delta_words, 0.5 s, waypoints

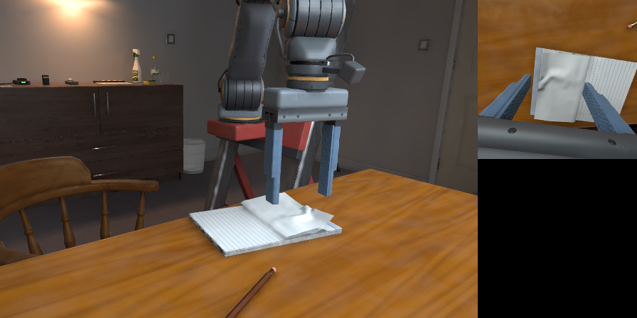R 105 204 613, 0 100 0, -90 0 -44, 92. Camera 264, 1 24 97, 100 -3 0

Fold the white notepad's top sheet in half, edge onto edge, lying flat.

R right 23 down 22 near 34 tipaway 0 close 43
